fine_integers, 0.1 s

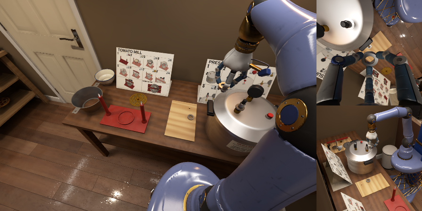R 460 -7 378, 0 0 -100, -26 97 0, 36, tips 0 -24 147, 23 13 146, -24 14 147. Base. Camera 14 168 734, 62 14 -78, 22 -98 0
46039,-698,37796,4141,-31139,1,3635,0,-2446,14691,2293,1349,14649,-2380,1372,14686,0,0,0

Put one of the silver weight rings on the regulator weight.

45851,-3888,38276,6180,-30804,-7,2138,0,-1851,14492,1625,954,14425,-1640,895,14427,3,-8,-4
